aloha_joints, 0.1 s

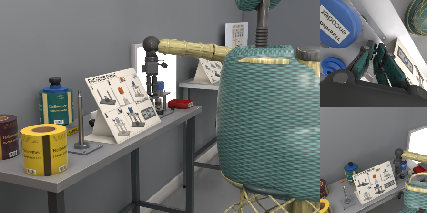R joints 129 80 63 114 101 98 -169, 590 -502 145, 0 1 -100, -37 93 1, 11. Torso joints 572. Camera 16 1579 519, 24 -95 -21, -97 -25 0
[2.259, 1.401, 1.095, 1.988, 1.760, 1.715, -2.946, 0.10, 0.572]

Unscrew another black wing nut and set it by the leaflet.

[2.259, 1.406, 1.096, 1.991, 1.757, 1.709, -2.951, 0.17, 0.572]
